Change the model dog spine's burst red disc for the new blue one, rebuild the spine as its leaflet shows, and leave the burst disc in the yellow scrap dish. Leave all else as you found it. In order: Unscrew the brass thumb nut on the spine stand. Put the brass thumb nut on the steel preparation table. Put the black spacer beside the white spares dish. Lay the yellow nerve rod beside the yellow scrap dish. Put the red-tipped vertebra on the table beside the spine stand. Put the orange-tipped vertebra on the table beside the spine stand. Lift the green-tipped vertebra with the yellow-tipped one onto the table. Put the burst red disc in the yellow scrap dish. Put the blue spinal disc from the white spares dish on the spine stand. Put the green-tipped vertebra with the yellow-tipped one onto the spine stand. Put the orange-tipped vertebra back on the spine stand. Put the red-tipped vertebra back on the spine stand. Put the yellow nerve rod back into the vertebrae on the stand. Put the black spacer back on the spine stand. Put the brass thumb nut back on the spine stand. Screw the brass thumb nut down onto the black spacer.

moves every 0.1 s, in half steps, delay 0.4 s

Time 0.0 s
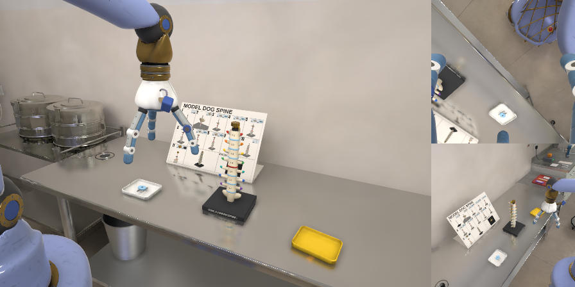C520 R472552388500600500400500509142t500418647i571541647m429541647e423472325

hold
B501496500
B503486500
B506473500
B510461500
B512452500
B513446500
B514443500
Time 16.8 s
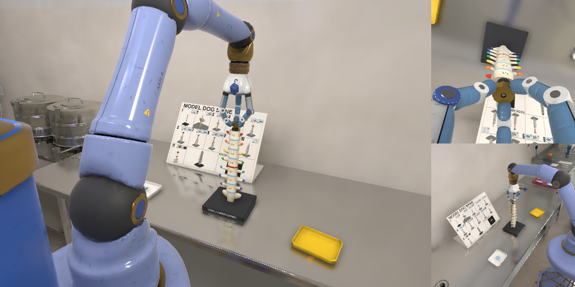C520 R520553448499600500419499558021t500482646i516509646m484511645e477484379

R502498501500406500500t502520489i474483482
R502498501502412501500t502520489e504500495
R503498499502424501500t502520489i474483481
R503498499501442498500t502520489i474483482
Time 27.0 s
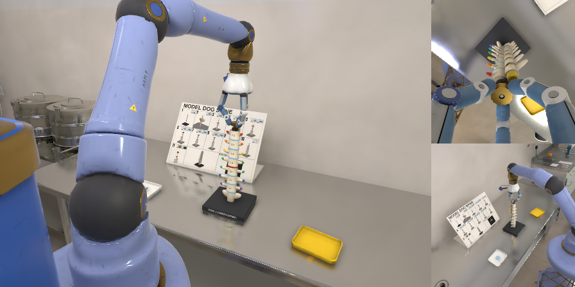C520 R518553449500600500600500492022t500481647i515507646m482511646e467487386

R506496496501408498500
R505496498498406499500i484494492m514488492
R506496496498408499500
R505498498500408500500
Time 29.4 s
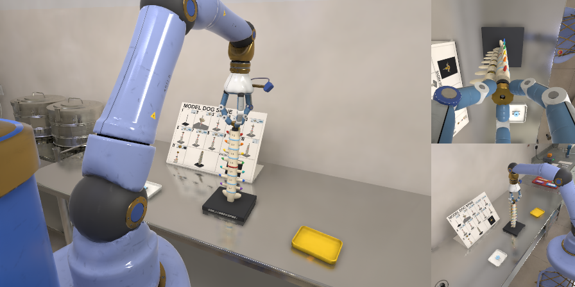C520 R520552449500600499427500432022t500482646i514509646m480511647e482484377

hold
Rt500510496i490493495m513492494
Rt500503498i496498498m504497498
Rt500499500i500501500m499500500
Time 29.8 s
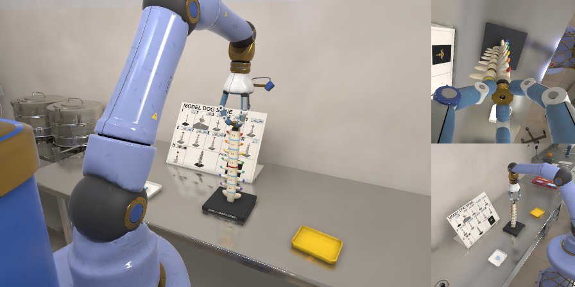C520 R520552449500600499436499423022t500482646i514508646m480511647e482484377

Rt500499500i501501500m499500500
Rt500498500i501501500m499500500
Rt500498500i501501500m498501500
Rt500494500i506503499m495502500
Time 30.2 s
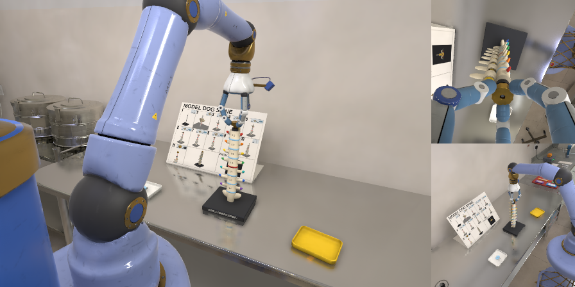C520 R520552449500600499436499423024t500481646i515509647m480511647e482484377

Rt500491500i511505499m493504500
Ri508504500m496503500
Rm499501499
hold
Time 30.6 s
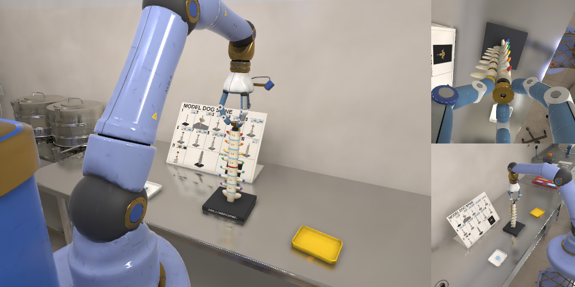C520 R520552449500600499436499423029t500479646i517511647m478512647e482484377

R500502500
R500504500500504500500
R500504500500516500500
R500500500500534500500
R500498500500558500500
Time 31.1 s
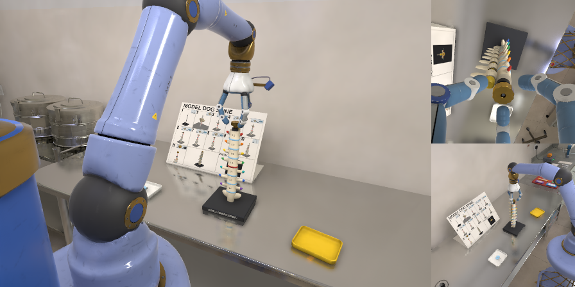C520 R520552449500600499436499423044t500470646i526515647m474515646e482484377

R500498500500580500500
R500500500500596500500
R500500500500604500500
R500500500500606500500
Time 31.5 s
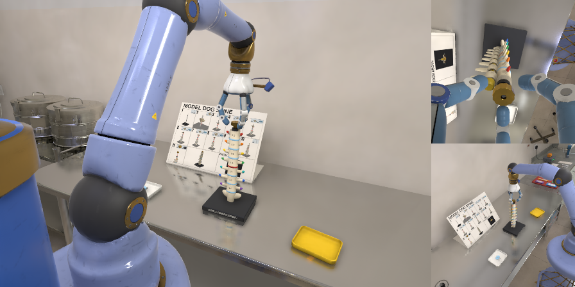C520 R520553449500600499423499436044t500470646i526515647m474515646e481484377

R500500500500608500500
R500500500500608500500
R498500499500608500500e482504512
R500500500500608500500
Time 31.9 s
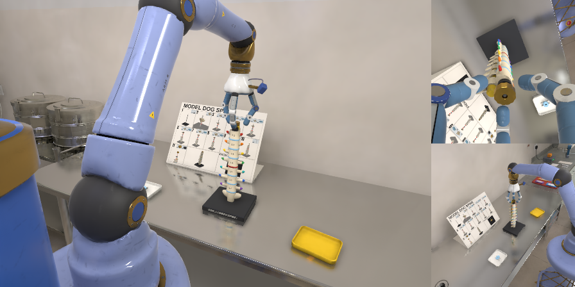C520 R520553449499600500400499490044t500470646i526515647m474515646e480484378

R500498500500608500500
R500498500500608500500
R501500498499608502500
R500500500499608502500
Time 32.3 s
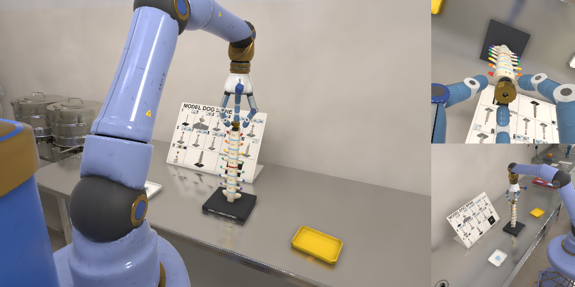C520 R520553448500600501422499563044t500470646i526515647m474515646e477484379

R500500500500606500500
R500500500500608500500
R501500498500606500500
R500500500500606500500
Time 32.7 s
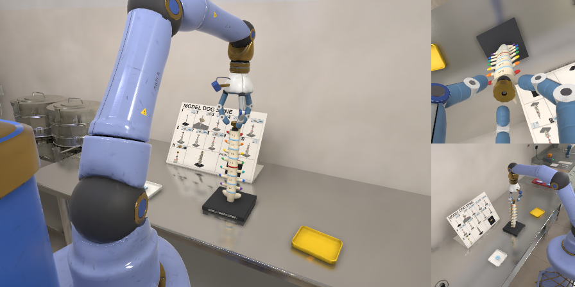C520 R519552448500600501490499599044t500470646i526515647m474515646e474485381

R500500500500608500500e479506517
R500500500500608500500
R500500500500608500500
R500502500500608500500
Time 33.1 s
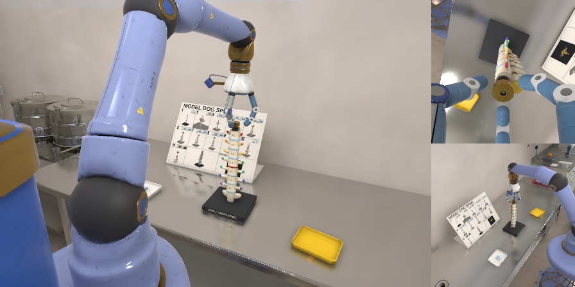C520 R519553448500600501569499572044t500470646i526515647m474515646e471486383

R500500500500608500500
R500500500500608500500
R500500500500608500500
R498500499500608500500
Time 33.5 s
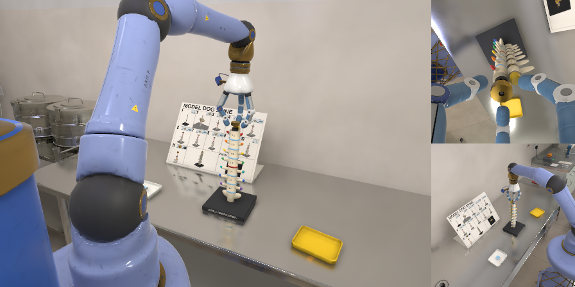C520 R519553448500600500599500512044t500470646i526515647m474515646e468487386

R498500499500608500500e479516519
R500500500500608500500
R500500500500608500500
R501500498498602499500
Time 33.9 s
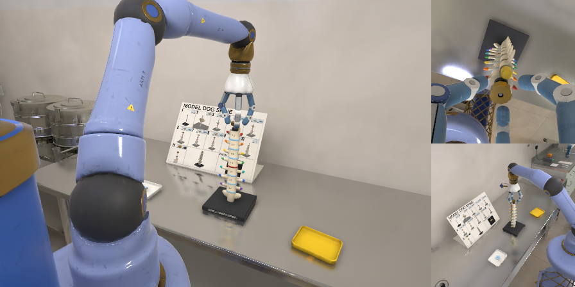C520 R519553449500600500579500439044t500470646i526515647m474515646e465489389

R501500498498592499500
R500500500500572500500
R500500500500548500500
R501498498500524500500
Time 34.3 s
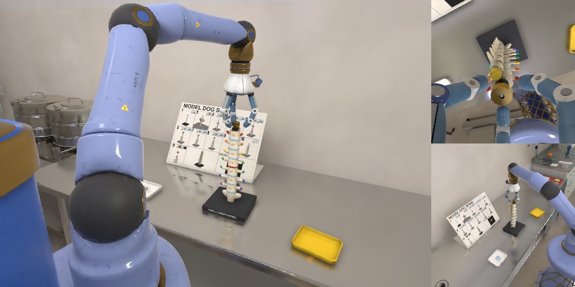C520 R519553450500600500513500401044t500470646i526515647m474515646e461492392

hold
hold
Rt500503500i497499500m502499500
Rt500505500i495497500m504498500
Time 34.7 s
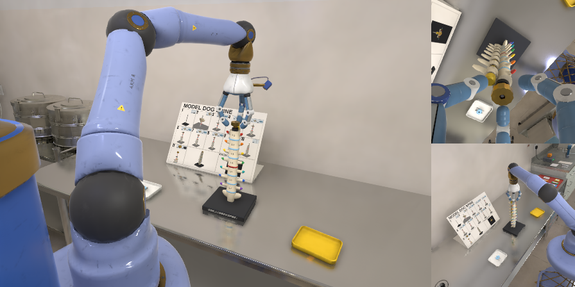C520 R519553449500600500461500408044t500470646i526515647m474515646e459494395

R500500500
Rt500505500i495497500m504498500
Rt500505500i495497500m504498500
Rt500505500i495497500
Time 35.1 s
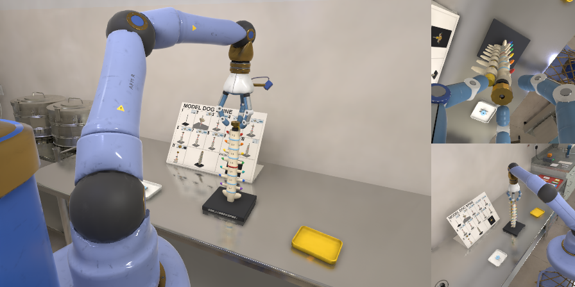C520 R520553449500600500458500409041t500472646i524514647m475514646e458494395

Rt500505500i495497500m504498500
Rt500505500i495497500m504498500
Rt500499500i495497500m499500500
Rt500504498i495497497m505497498
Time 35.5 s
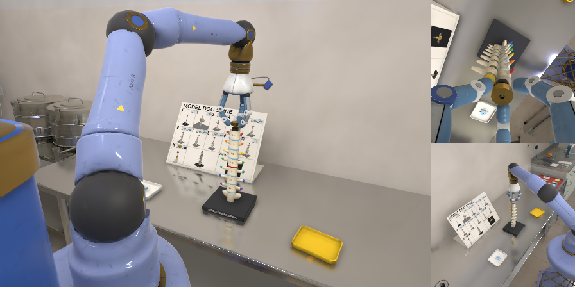C520 R520553449500600500458500409029t500479646i518511647m479512646e458494395

Rt500508496i491494494m510494495
Rt500509496i491495494m511494495
hold
R500500500500498500500
R500498500500488500500m509495496
R500498500500474500500
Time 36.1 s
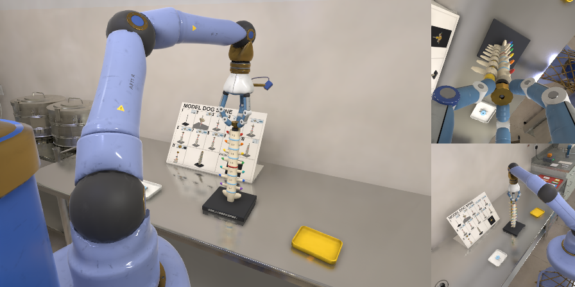C520 R520553449500600500458500409023t500481646i515509646m481511646e458494395

R500498500500456500500
R500498500500440500500
R500498500500424500500
R500498500500414500500i491494495m510495496
R500498500500410500500t500509496i490493494m512494494e509488489
